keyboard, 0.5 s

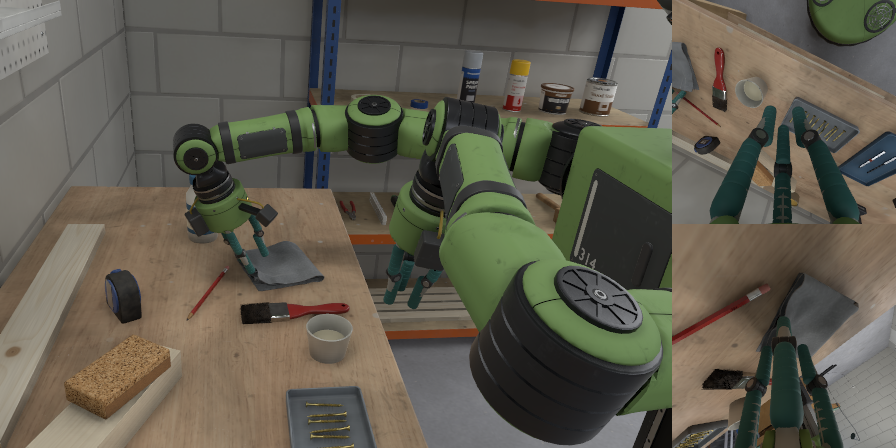R -115 496 891, 36 91 20, -2 -21 98, 36. L 111 376 611, -12 97 23, 84 22 -50, 22. Camera 538, 3 43 90, 100 -7 0

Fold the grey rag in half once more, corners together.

R> a8 r36 w12 k8 j13
